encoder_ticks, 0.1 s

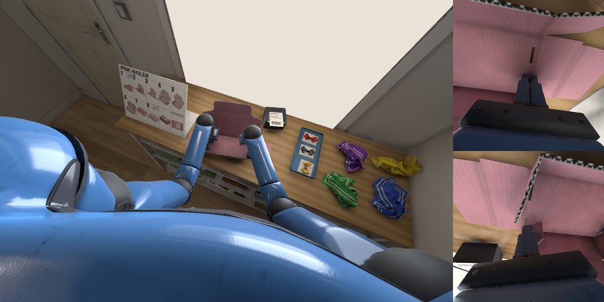R joints -28 18 80 -7 -75 6, 574 21 45, 38 8 -92, -38 92 -8, 0. L joints 0 12 85 -1 -86 1, 553 220 17, 19 1 -98, -3 100 0, 7. Torso joints 757. Camera 91 15 824, 45 11 -88, 24 -97 0
1727,2249,2954,1971,1190,2111,0,2051,2185,3014,2042,1068,2064,7,757

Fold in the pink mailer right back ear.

1717,2260,2936,1957,1192,2164,0,2051,2186,3002,2045,1078,2065,7,757
